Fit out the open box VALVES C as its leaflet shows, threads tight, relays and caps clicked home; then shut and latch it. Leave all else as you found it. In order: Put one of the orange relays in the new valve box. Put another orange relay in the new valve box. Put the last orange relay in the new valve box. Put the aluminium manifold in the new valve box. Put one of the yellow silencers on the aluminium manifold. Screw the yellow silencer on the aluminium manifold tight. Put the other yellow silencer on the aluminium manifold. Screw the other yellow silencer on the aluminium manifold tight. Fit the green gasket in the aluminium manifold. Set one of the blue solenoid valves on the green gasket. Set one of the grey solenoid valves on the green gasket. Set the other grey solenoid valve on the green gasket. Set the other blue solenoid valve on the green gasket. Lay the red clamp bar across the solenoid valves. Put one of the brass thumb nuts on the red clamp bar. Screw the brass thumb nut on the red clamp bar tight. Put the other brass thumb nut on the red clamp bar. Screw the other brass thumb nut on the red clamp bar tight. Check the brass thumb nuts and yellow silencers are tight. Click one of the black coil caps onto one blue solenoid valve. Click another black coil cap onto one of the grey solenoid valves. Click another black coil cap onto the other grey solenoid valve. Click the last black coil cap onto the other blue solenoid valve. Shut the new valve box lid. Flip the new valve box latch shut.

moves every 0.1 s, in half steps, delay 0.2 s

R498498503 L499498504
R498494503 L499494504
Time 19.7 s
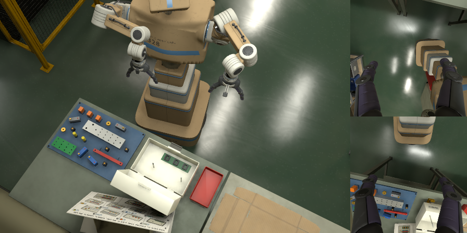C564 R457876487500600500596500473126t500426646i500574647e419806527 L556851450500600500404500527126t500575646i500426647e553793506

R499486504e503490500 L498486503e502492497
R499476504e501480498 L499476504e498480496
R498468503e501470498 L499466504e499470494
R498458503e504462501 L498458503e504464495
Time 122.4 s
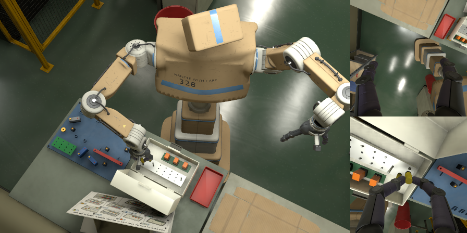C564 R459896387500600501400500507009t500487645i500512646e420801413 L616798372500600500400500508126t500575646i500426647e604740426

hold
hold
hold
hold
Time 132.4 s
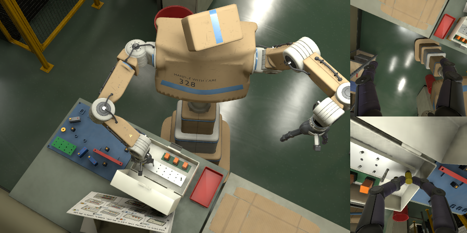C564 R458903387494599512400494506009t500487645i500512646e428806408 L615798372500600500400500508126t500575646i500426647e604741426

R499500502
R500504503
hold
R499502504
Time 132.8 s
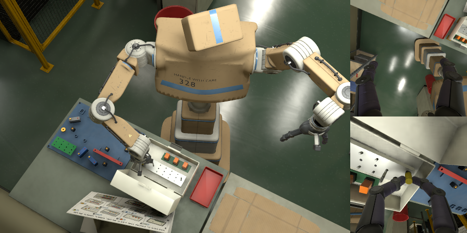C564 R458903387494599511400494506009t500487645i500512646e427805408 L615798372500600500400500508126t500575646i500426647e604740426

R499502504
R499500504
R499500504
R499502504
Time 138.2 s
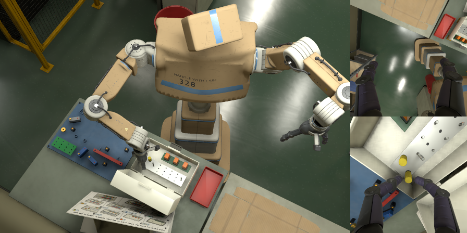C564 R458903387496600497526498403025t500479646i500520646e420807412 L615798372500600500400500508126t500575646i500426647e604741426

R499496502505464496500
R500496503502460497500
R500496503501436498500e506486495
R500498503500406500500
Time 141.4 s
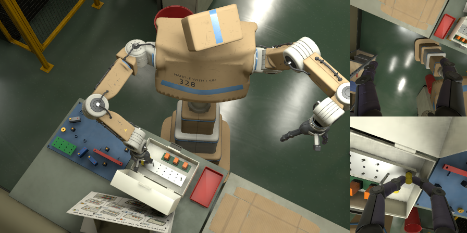C564 R458904387500600500405500531009t500487646i500513647e421803412 L615798372500600500400500508126t500575646i500426647e604741426

R500498503500610500500
R500496503500606500500
R500496503500608500500
R500498503500606500500e499510502
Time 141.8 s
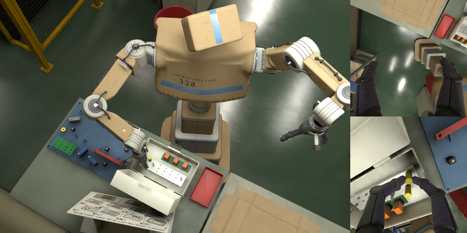C564 R458905387500600500457500590009t500488646i500513646e419807413 L615798372500600500400500508126t500575646i500426647e604741426

R500496503500606500500
R500496503500610500500
R500498503500610500500
R500496503500608500500e505498496
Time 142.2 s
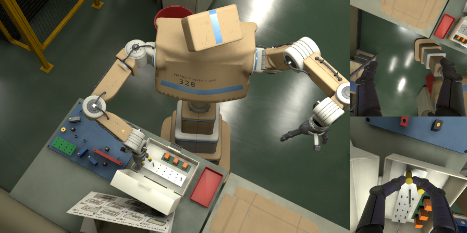C564 R458904387500600500536500593009t500487646i500513647e419810414 L615798372500600500400500508126t500575646i500426647e604741426

R500496503500608500500t500522489i500468482
R502498501500608500500
R500498503500606500500e501496498
R500496503500606500500
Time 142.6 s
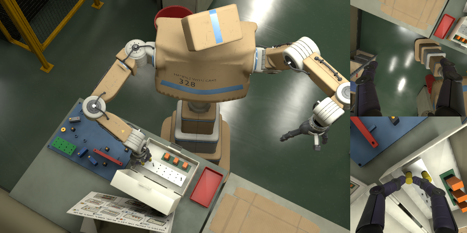C564 R458905387500600500593500536009t500488646i500513647e418812414 L615798372500600500400500508126t500575646i500426647e604740426

R502496501500608500500e504502498
R502498501500608500500e505494496
R500498503500608500500
R500496503500608500500e499506502
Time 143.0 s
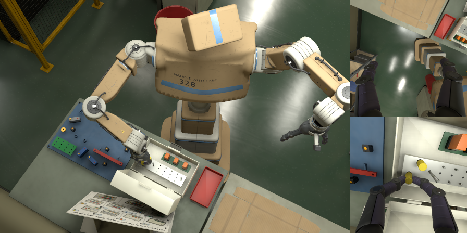C564 R458905387500600500590500456009t500487646i500513647e418812414 L615798372500600500400500508126t500575646i500426647e604740426

R500496503500606500500e501496498
R499496502500606500500
R499498502498602499500t500517492i500476488
R500498503498564499500t500506498i500491497
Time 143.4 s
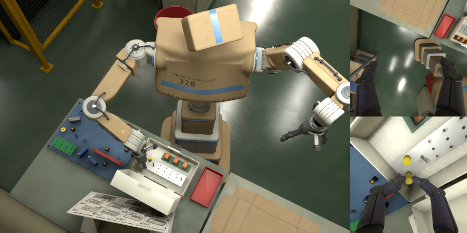C564 R458905387500600500530500405009t500487646i500513647e419812414 L615798372500600500400500508126t500575646i500426647e604740426

R500496503500520500500t500499500i500501500
R500496503500488500500t500497500i500503500
R499494502500470500500t500495500i500504500e502490497
R499492502500464500500t500493499i500506499
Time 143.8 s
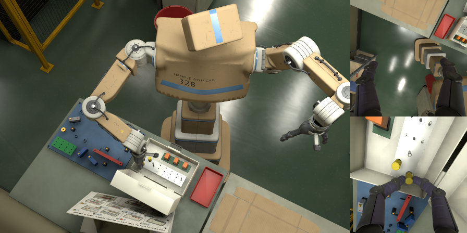C564 R458904387500600500481500402012t500487646i500515647e418813415 L615798372500600500400500508126t500575646i500426647e604740426

R500492503500464500500t500494500
R500492503500464500500t500497500i500503500
R500494503500464500500
R500496503500464500500
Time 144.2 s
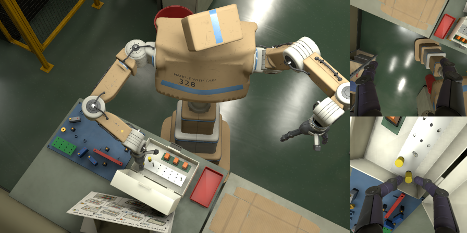C564 R458904387500600500506500400024t500480646i500520646e418812414 L615798372500600500400500508126t500575646i500426647e604741426

R500496503500464500500
R500496503500464500500
R500498503500466500500e506490495
R500498503500466500500
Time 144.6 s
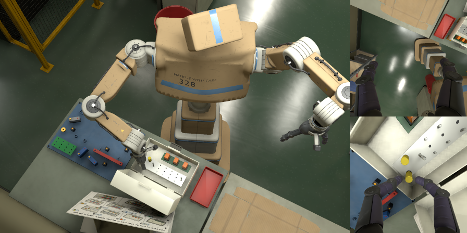C564 R458903387500600500533500406026t500479646i500521647e418811414 L615798372500600500400500508126t500575646i500426647e604741426

R500496503500460500500
R500496503500434500500
R500498503498406499500
R500498503498394499500e506482495
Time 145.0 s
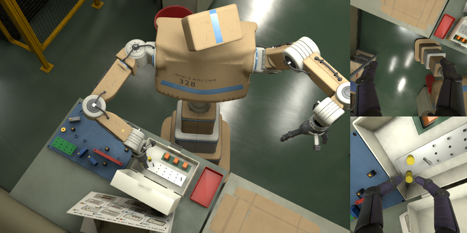C564 R458903387500600501558500419026t500479646i500521647e419809414 L615798372500600500400500508126t500575646i500426647e604740426

R500498503500394500500
R499496502499392502500
R499496502500392500500
R500498503500394500500
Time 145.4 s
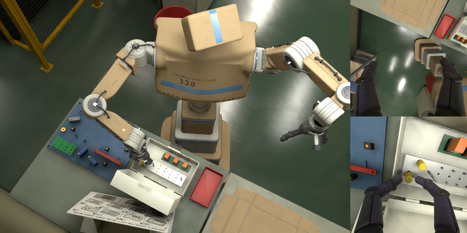C564 R458903387500600500598500481026t500479646i500521647e420806413 L615798372500600500400500508126t500575646i500426647e604740426

R500498503500392500500e509482492
R500496503500394500500
R500496503500390500500
R500498503498394499500
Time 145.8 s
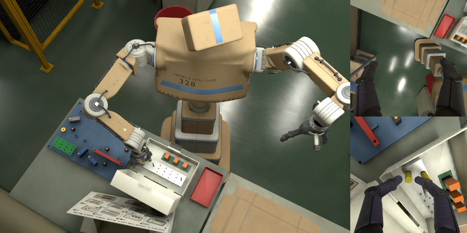C564 R458903387500600500581500558025t500479646i500520647e421802412 L615798372500600500400500508126t500575646i500426647e604740426

R500498503498394499500e504498498
R499496502500394500500
R499498502500390500500e501504498
R500498503500392500500
